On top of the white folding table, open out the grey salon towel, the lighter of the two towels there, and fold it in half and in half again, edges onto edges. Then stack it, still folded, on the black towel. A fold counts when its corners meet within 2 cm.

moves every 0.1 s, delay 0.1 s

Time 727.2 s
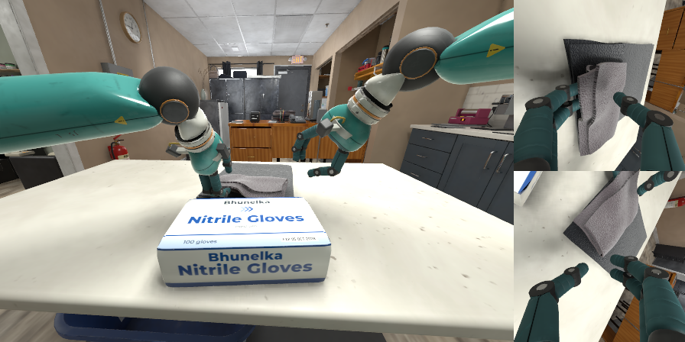C520 R528531344459576549451436559031t500475646i512523646m488523646e609479267 L479542348515577563518436574042t500529646i512468648m488472647e405505277 E503520

L494495490495500501500i500503499
L494491492495500501500i500503499
L492489495495500501500
L492487498495500501500
L492487500496500501500
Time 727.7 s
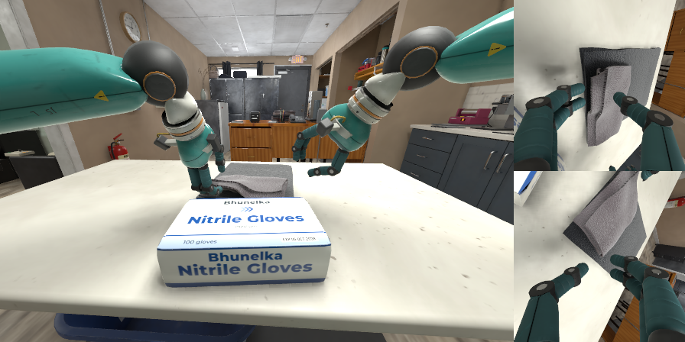C520 R528531344459576549451435559031t500475646i512523646m488523646e609479267 L475538344513582555519443580041t500529646i512471647m488472647e402502277 E503520

L491487501496500501500
L490487501496500501500
L491487502496500501500
L492489501497500501500
L494491501497500501500
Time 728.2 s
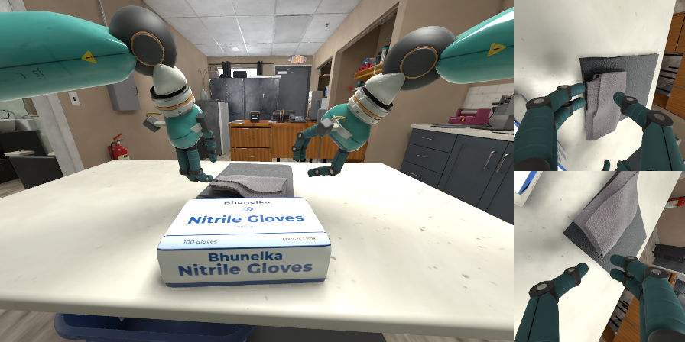C520 R528531344459576549451435559031t500475646i512523646m488523646e609479267 L471531344512586549520450584041t500529646i512471647m488472647e400496278 E503520

L496494501
L497496501
L498498500499500500500
hold
hold
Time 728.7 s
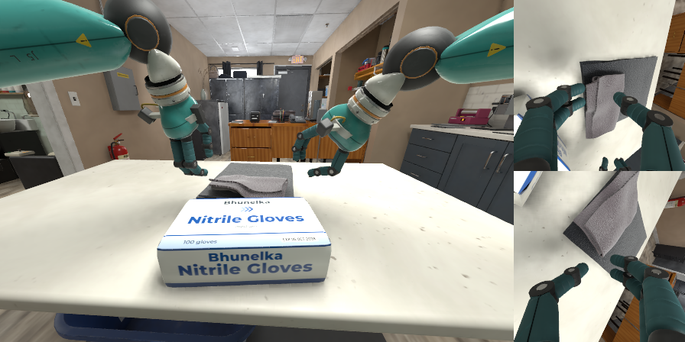C520 R528531344459576549451436559031t500475646i512523646m488523646e609479267 L469528344511588547520452585041t500529646i512471647m488472647e400494279 E503520

hold
L501500502499500501500t500508500i500493500m500492500
L502500504497500501500t500516500i500484500m500484500
L503500505496500501500t500524500i500477500m500477500
L503500505496500501500t500526500i500473500m500473500
L502500505496500501500t500527499i500473499m500473499
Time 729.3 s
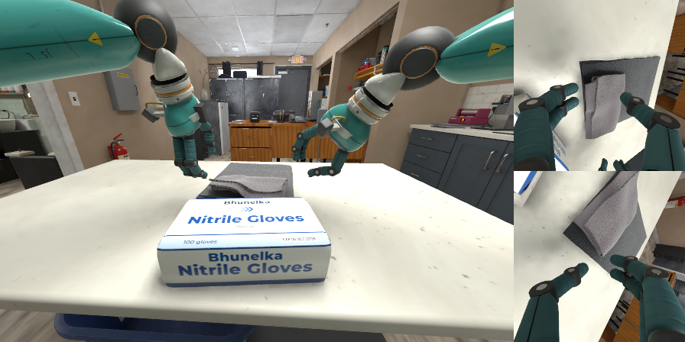C520 R528531344459576549451436559031t500475646i512523646m488523646e609479267 L470529346510590543521455587068t500543646i512458647m488458647e402493280 E503520

L503500505496500501500t500521500i500480500m500480500
L503500505497500501500t500512500i500486499m500486499
L502500505497500501500t500506500i500492499m500492499
L502500505496499501500t500504499
L502499505496500501500t500503499
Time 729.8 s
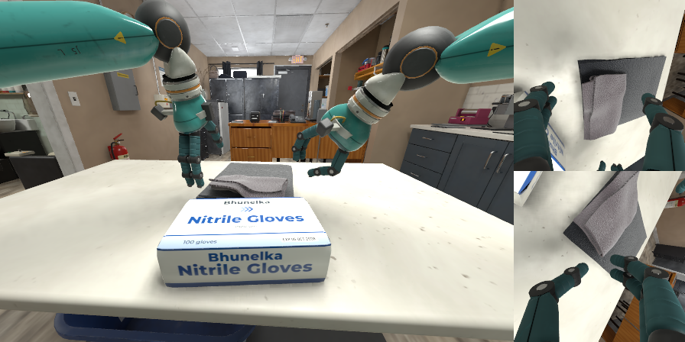C520 R528531344459576549451436559031t500475646i512523646m488523646e609479267 L471529348509593537522462590126t500572646i512428647m488427647e407491283 E503520

L502500505497500501500
L503500504497500501500
L503500504496500501500
L502500505496500501500
L502500505496500501500
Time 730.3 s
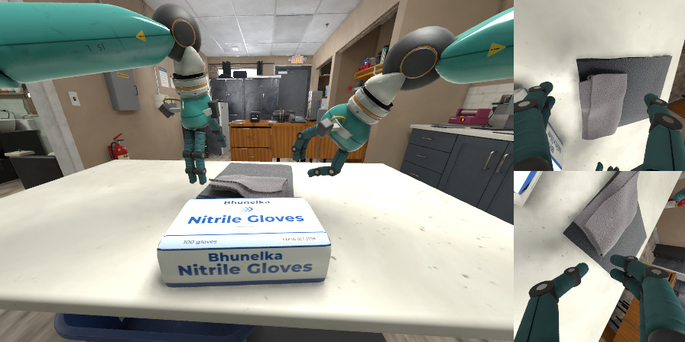C520 R528531344459576549451436559031t500475646i512523646m488523646e609479267 L472529350507595530522469593126t500575645i512426646m488426646e412489286 E503520

L502500505497500501500
L502501505497500501500
L503501504496500501500
L503501504496500501500
L503502504497500501500
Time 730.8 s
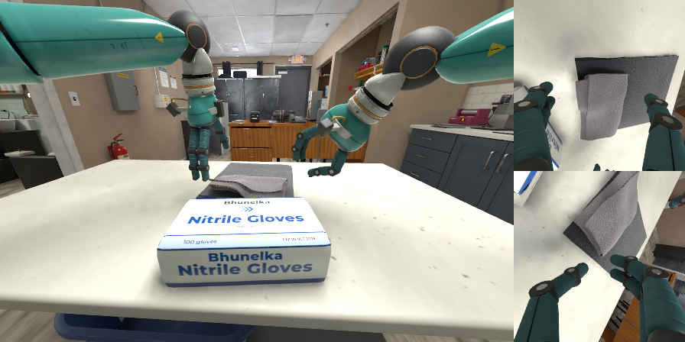C520 R528531344459576549451436559031t500475646i512523646m488523646e609479267 L473529353505597523523476595126t500576645i512426646m488426646e418487288 E503520

L502502505497499501500
L502502504496500501500
L503503504496500501500
L503503504497500501500
L503503503497500501500
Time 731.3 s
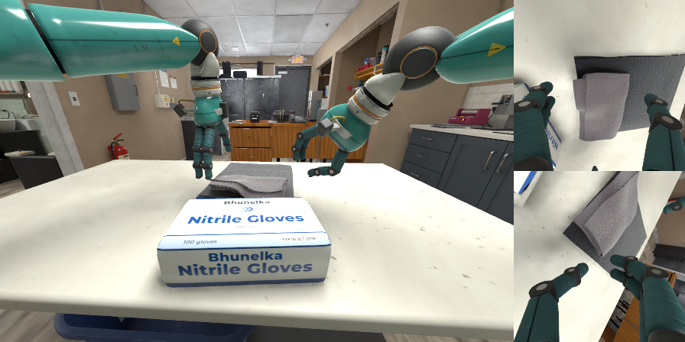C520 R528531344459576549451436559031t500475646i512523646m488523646e609479267 L475530355503599516523484596126t500576645i512426646m488426646e425485290 E503520

L502504503496500501500
L503504504496500501500
L503504505497500501500
L503504504497500501500
L503504504497500501500
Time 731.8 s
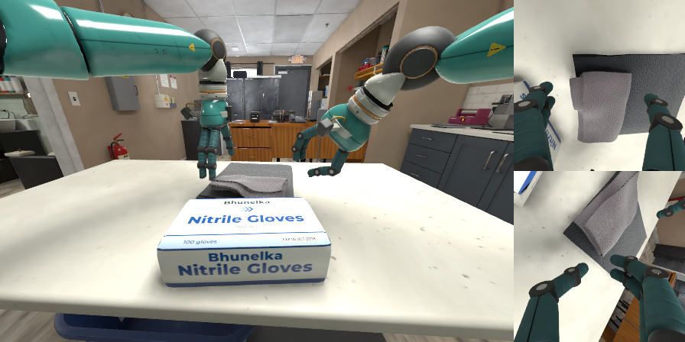C520 R528531344459576549451436559031t500475646i512523646m488523646e609479267 L476533357501600509523491597126t500576645i512426646m488426646e432484291 E503520

L503504503496500501500
L503504503
L502502502498500500500
hold
hold
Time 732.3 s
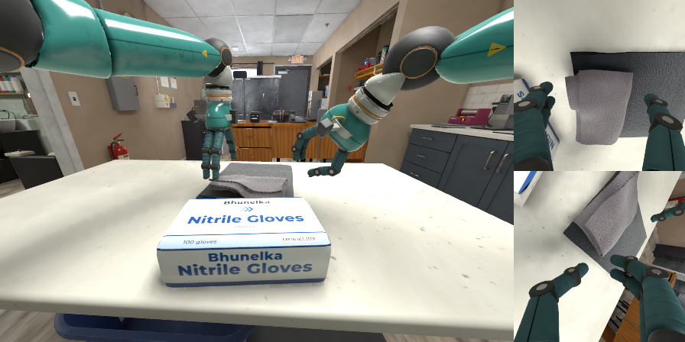C520 R528531344459576549451436559031t500475646i512523646m488523646e609479267 L478535358500600503523497597126t500576645i512426646m488426646e440482291 E503520

hold
L499504501499499501500
L499507502498498501500
L500509503497497500500
L499511503497497501500
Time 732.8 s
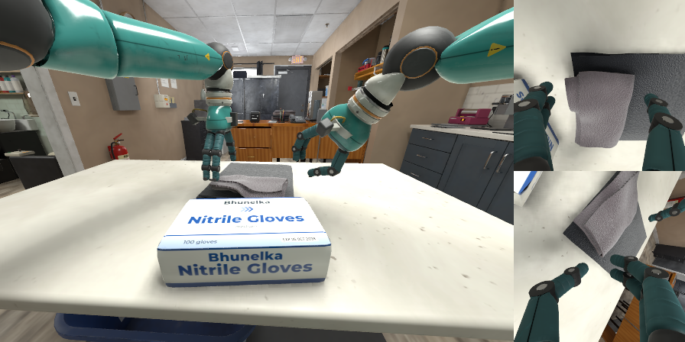C520 R528529346459576549451436559031t500475646i512523646m488523646e609477269 L478534360500600501522499598126t500576645i512426646m488426646e443479293 E503520

L499513501498498501500
L500512500
L500511500
L500509500
L500506500
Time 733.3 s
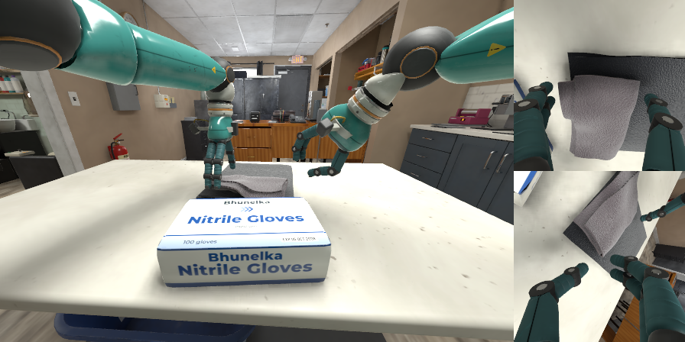C520 R528531344459576549451436559031t500475646i512523646m488523646e609479267 L477543359499600498519502598126t500576645i512426646m488426646e450482291 E503520

L500504501
L500503501
L500501500
hold
hold
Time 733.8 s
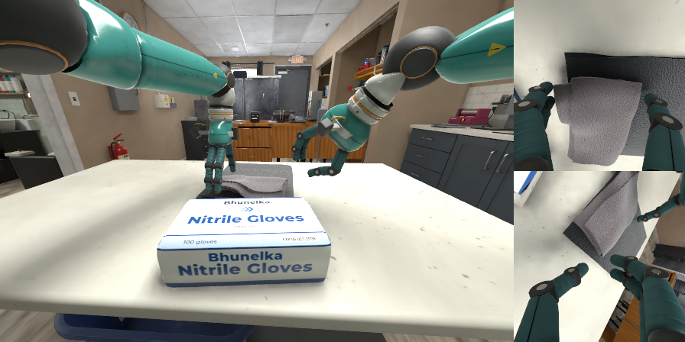C520 R528531344459576549451435559031t500475646i512523646m488523646e609479267 L477545359499600498519502598126t500576645i512426646m488426646e451482290 E503520

Lt500495500i500505500m500505500
Lt500487500i500513500m500513500
L500500501t500489500i500509500m500509500
Lt500496501i500502501m500502501
Lt500502500i500502500m500502500
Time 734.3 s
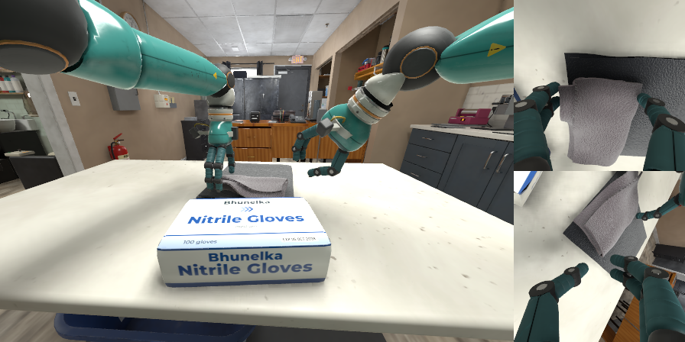C520 R528531344459576549451436559031t500475646i512523646m488523646e609479267 L477545359499600498519502598110t500564646i512437647m488437647e451482290 E503520

L500499500499500500500t500500499i500503500m500503500
Lt500498499
L501499501t500499500i500500499m500500499
Lt500493502i500504501m500505501e502500500
Lt500498500i500501500m500501500
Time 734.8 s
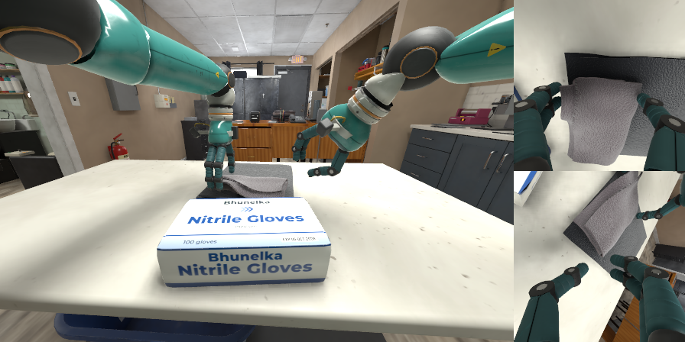C520 R528531344459576549451436559031t500475646i512523646m488523646e609479267 L477544359499600497519503598109t500564645i512439647m488439647e455480290 E503520

L499500501t500496501i500504501m500504501
Lt500501499i500499499m500498499e508496498
hold
hold
Lm500499500
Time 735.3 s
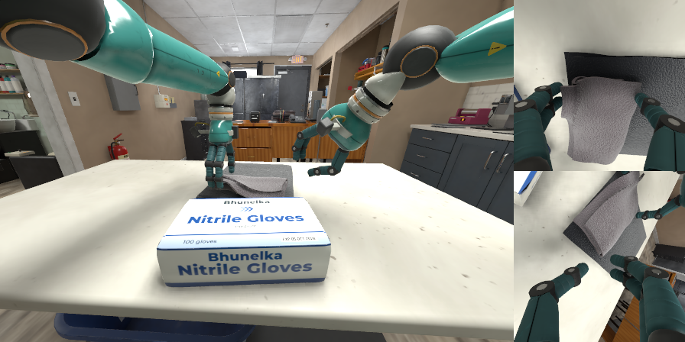C520 R528531344459576549451435559031t500475646i512523646m488523646e609479267 L477544359499600497519503598105t500561646i512440646m488439646e457480290 E503520

Li500499500
R500499500 L500499500
R500498500 L501498500e487504504
R500498500e503504502 Le476510507
Re504507503 L499500500e473515509
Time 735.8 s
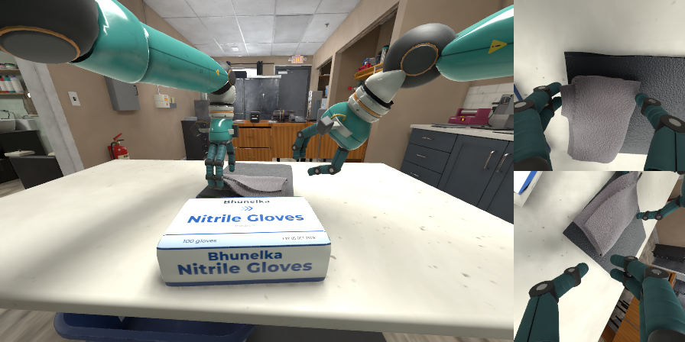C520 R528530344459576549451436559031t500475646i512523646m488523646e609479267 L477544360499600497519503598106t500562645i512439646m488439646e455480290 E503520

R500498501e505506504 L500498501500501499500e474515510
Re506506505 Le476515511
Re506508506 Le478516511
Re506510506 L500499500e481517511
Re505511506 Le485515510
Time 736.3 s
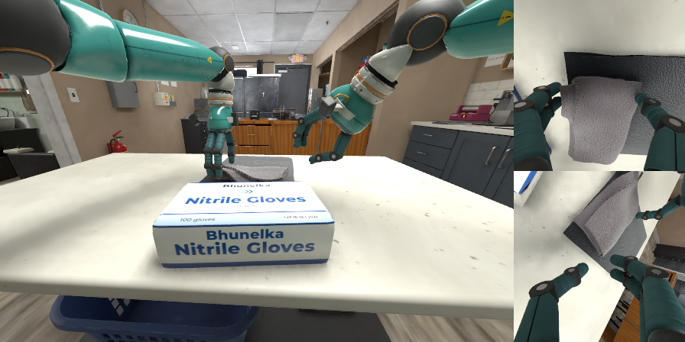C520 R528521344458577549451436559031t500475646i512523646m488523646e612473271 L477535360499600497519503598106t500562645i512439646m488439647e442480296 E503520

Re505511506 Le488515510
Re504511506 Le491514509
Re503512505 L500500499e493514508
Re503510504 L500499500e495511507
R500501500e502510504 Le496511506
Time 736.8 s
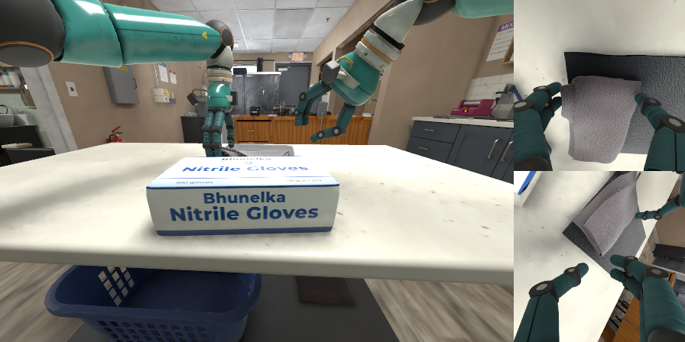C520 R530509344458577549450436558031t500475646i512523646m488523646e616468274 L479522359500600497518503598106t500562645i512439646m488439647e437476300 E503520

Re502509503 Le498509505
R500501500e501507502 L500501500e499507504
Re501505502 Le499505503
hold
hold
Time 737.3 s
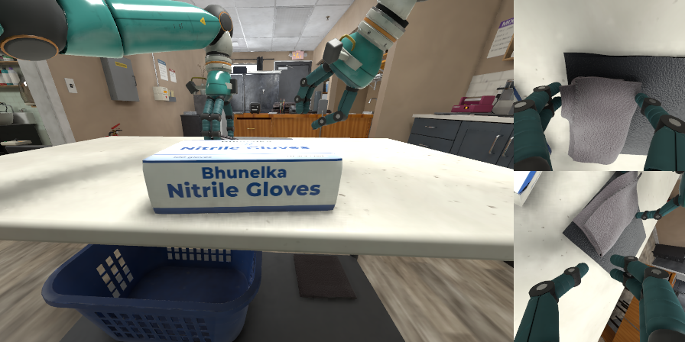C520 R526503345459576549451436558031t500475646i512523646m488523646e613466276 L475516361500600497519503598106t500562645i512439646m488439647e431474304 E503520

hold
hold
hold
hold
hold
L501502502499499500500t500506500i500495500m500495500
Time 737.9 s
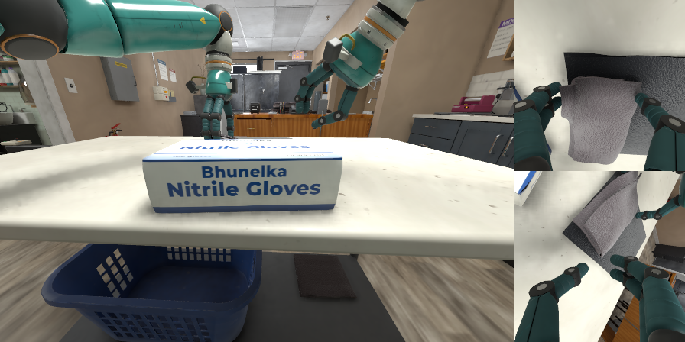C520 R531502349459576549451436558031t500475646i512523646m488523646e617465279 L480515364500600497519503598106t500562645i512439646m488439647e436474308 E503520

L502503505498499501500t500510500i500491500m500491500
L502503505498500501500
L501503504498500500500
L500503503498500500500
L500502502498500501500
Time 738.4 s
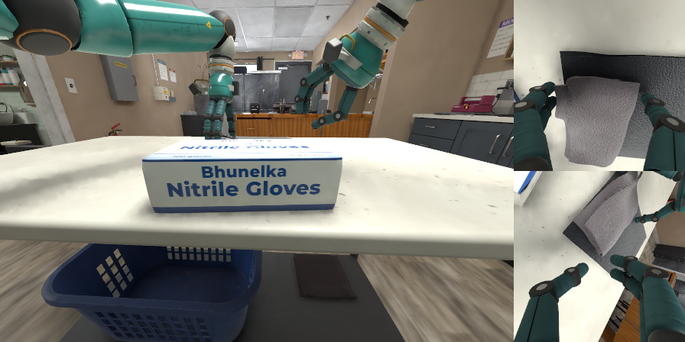C520 R531502349459577549451436559031t500475646i512523646m488523646e617465280 L480516366499600494519506598125t500571645i512430646m488430646e440472308 E503520

L500502501498500501500
L500502501497500501500
L500502500497500500500
L501502500498500500500
L500503500498500501500
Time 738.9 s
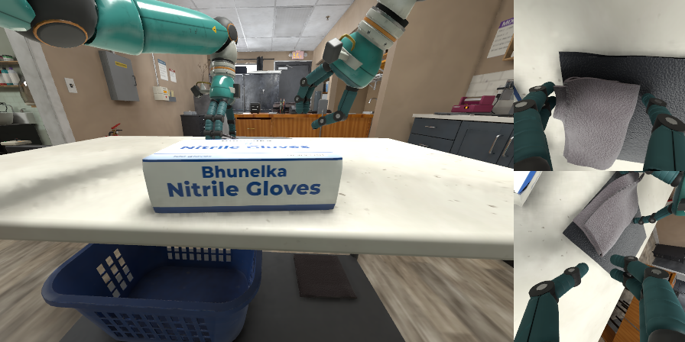C520 R531502349459577549451436559031t500475646i512523646m488523646e617465280 L481517367498599489519511598125t500572645i512430646m488429646e445470308 E503520

L500502501498500501500
hold
L500500500
hold
hold
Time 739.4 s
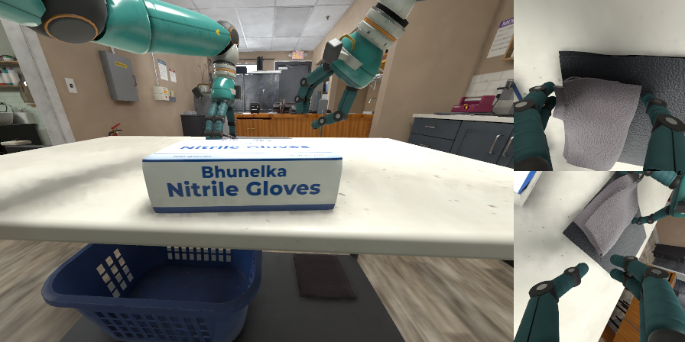C520 R531502349459577549451436559031t500475646i512523646m488523646e617465280 L481518367497599487519514597125t500572645i512430646m488429646e448469308 E503520

L500500499t500495500i500505500m500505500
Lt500494500i500506500
L499500498499500500500i500506500m500505500
Lt500497500i500504500m500504500
L500500498t500498500
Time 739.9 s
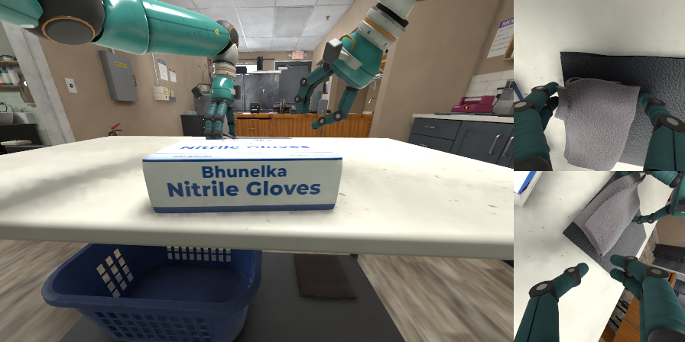C520 R531502349459577549451436559031t500475646i512523646m488523646e617465280 L480518366497599486519514597115t500567646i512435646m488434647e448470308 E503520

L500499498t500500501i500503501
L499499498t500494502i500507501m500506501
L499500498t500487503i500512502m500511502
Lt500486502i500511501m500511502
Lt500492500i500507500
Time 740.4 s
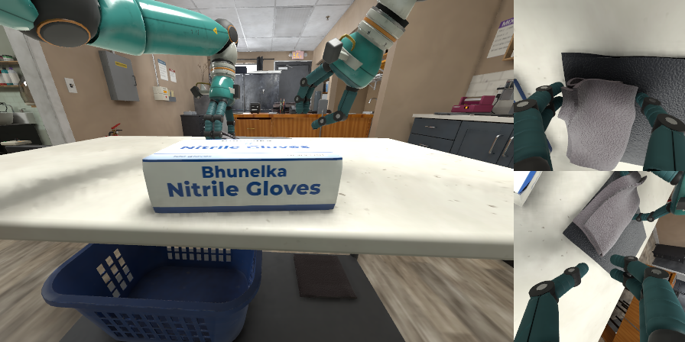C520 R531502349459577549451436559031t500475646i512523646m488523646e617465280 L480518365497599486519514597101t500560647i512443647m488442647e446470308 E503520

Lt500499499i500502500m500502500
Lm500500499
Lt500502498i500499499
Lt500500499i500500499m500500499
Li500501499m500501499
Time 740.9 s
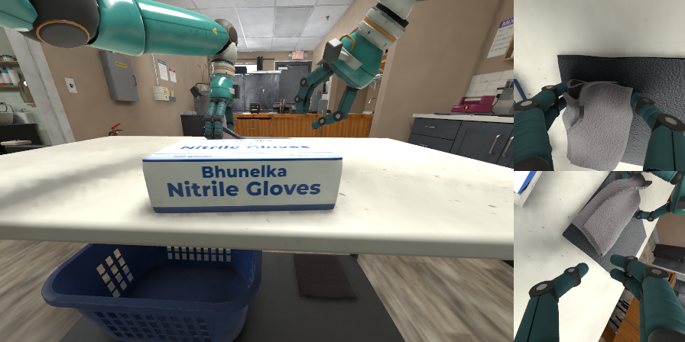C520 R531502349459577549451436559031t500475646i512523646m488523646e617465280 L480518365497599486518514597089t500555646i512449647m488448648e446470308 E503520

Li500502499m500502499
Li500501500
L500500498t500504501i500495501m500495501
L500500497t500513500i500484501m500485501
L499500497t500518499i500483501m500480500
L499500497501501499500t500514499i500482499m500484499
L499500497t500508499
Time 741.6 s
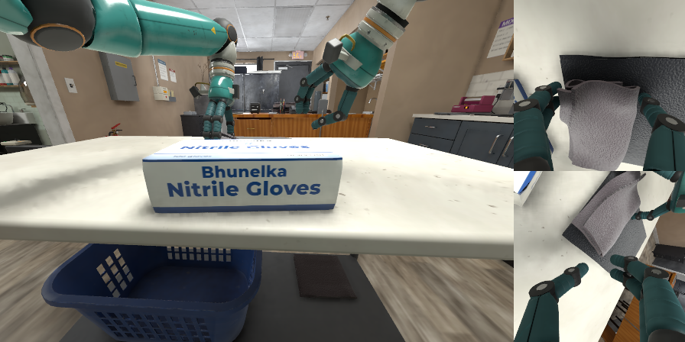C520 R531502349459577549451436559031t500475646i512523646m488523646e617465280 L480518364497599486519514597119t500570646i512435648m488433648e444471308 E503520

L499500497t500503499
L500500496t500501500e494499501
L500501496e492497501
L499500497e493497500
L499500497e494498500
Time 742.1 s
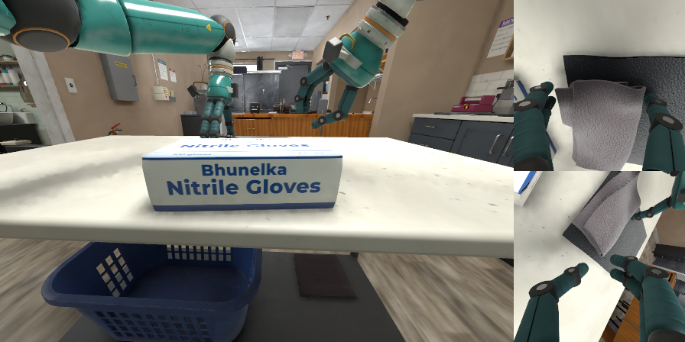C520 R531502349459577549451436559031t500475646i512523646m488523646e617465280 L479518362498599487519513597126t500575646i512427647m488427647e440471309 E503520

L500500497e494497499
L499500497
L499499498
L500501499500500500500
hold
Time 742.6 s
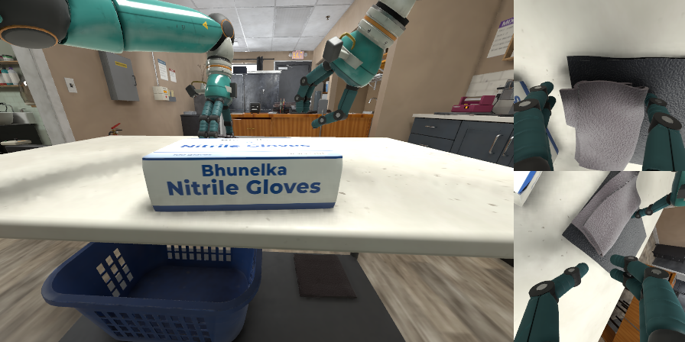C520 R531502349459577549451436559031t500475646i512523646m488523646e617465280 L479517361498599487519513597126t500575646i512427647m488427647e437470308 E503520

hold
R498500500 L499490501t500496500i500504500m500504500e500490500
R496500499 L497478503t500488500i500512500m500512500e500481500
R493500499 L495470504e500476500
R489500498 L493470502500501500500t500490499i500511499m500511499e498476499
R487499499500501500500 L492474501504505497500t500493500i500511500m500511500e485482499
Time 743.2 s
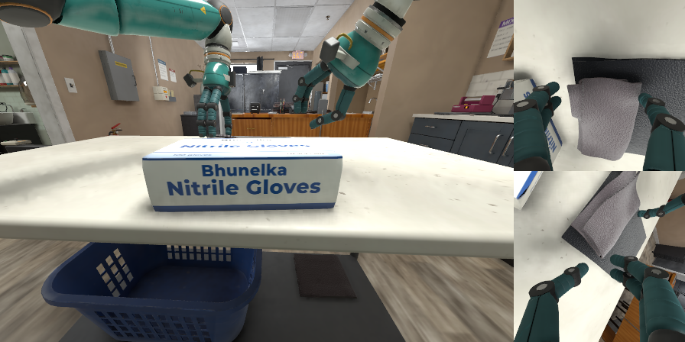C520 R529502349459577549451436559031t500475646i512523646m488523646e616465281 L478510362498599487519513597111t500565646i512437647m488437647e437464309 E503520

R486499499499503500500 L493483501507510495500t500494500i500511500m500511500
R485500498499503499500 L494492500508513494500t500494500i500505500m500505500
R485499499499503499500 L495495501508514494500t500494500i500504500m500505500
R486500498499504499500 L495498501508514494500t500493500i500504500
R486500498499504500500 L496498501509514493500t500502500i500503500
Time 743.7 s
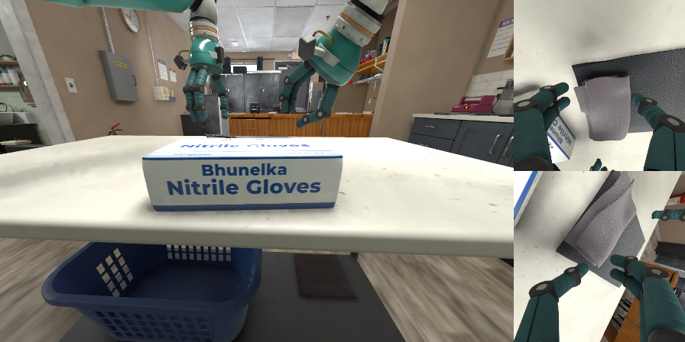C520 R522501348461578550453437562031t500475646i512523646m488523646e610465286 L475501363505600499538499593089t500555646i512449647m488449647e426460307 E503520

R486500498499503500500 L495498500509514493500t500497500i500507500m500507500
R486499499499503499500 L495498501508514493500t500497500i500501500m500501500
R486500499499503499500 L496498501508514494500i500502500m500502500
R486500499499503499500 L496498501509514494500i500498500m500498500
R486499498499504499500 L495498501509513493500
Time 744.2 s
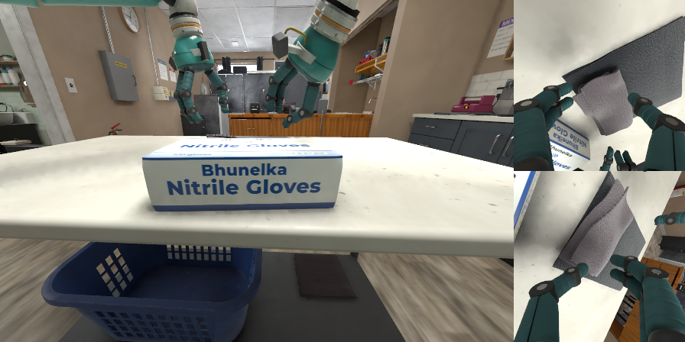C520 R514501347466579551456439566031t500475646i512523646m488523646e603465291 L473500364518598512559479578080t500550646i512454647m488454647e413462303 E503520

R485500498498504499500 L495498501508513493500
R485500499498503500500 L495499501508514493500
R486500499499503500500 L495499502509514494500
R486500498499503499500 L496499501509514494500
R486500498499503499500 L497500500508514493500
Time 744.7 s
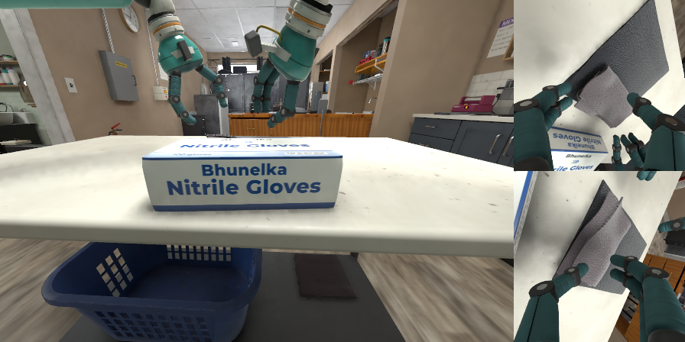C520 R507501347470581551460441570031t500475646i512523646m488523646e595465295 L470499365534592522573460555080t500550646i512452647m488452647e403466298 E503520

R485501499 L498502500505515493500
R485502499499502500500 L499503500502516494500
R485502500 L500504500501517494500
R484502500500501500500 L500505499501517494500
R484502499500501499500 L500506499501517494500
